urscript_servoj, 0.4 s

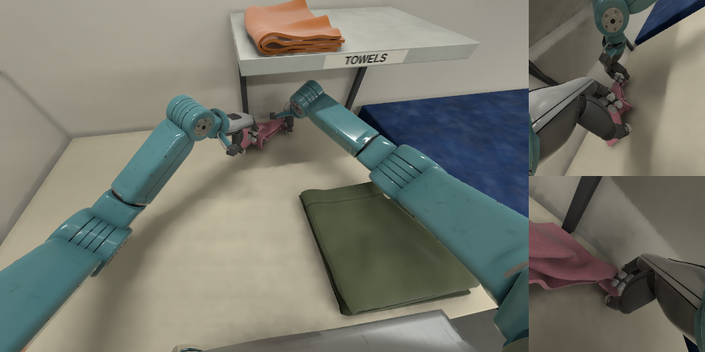R joints 73 16 -50 60 24 -64 40, 739 -176 16, 10 -1 -99, 99 -9 11, 21, tips 16 31 123, 21 65 124, 4 67 124. L joints 61 10 -44 91 35 -70 11, 609 -18 70, 16 -13 -98, -75 63 -21, 36, tips 15 -21 124, 21 -72 125, 4 -72 125. Torso joints 210. Base. Head -8 52. Camera 184 -10 456, 61 -8 -79, -14 -99 0
servoj([1.2683, 0.2794, -0.8814, 1.0441, 0.4118, -1.1129, 0.6968]) # right
rq_move(200) # right
set_thumb([0.016, 0.031, 0.123]) # right
set_index([0.021, 0.065, 0.124]) # right
set_middle([0.004, 0.067, 0.124]) # right
servoj([1.0730, 0.1767, -0.7761, 1.5945, 0.6027, -1.2246, 0.1936]) # left
rq_move(160) # left
set_thumb([0.015, -0.021, 0.124]) # left
set_index([0.021, -0.072, 0.125]) # left
set_middle([0.004, -0.072, 0.125]) # left
set_torso([0.210])
set_base([0.000, 0.000, 0.0000])
set_head([-0.1385, 0.9089])

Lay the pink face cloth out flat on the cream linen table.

servoj([1.2711, 0.2909, -0.9115, 1.0537, 0.4083, -1.0916, 0.7255]) # right
rq_move(255) # right
set_thumb([0.016, 0.043, 0.120]) # right
set_index([0.020, 0.055, 0.122]) # right
set_middle([0.004, 0.060, 0.123]) # right
servoj([1.0745, 0.1764, -0.7758, 1.5952, 0.6030, -1.2262, 0.1941]) # left
set_thumb([0.015, -0.022, 0.124]) # left
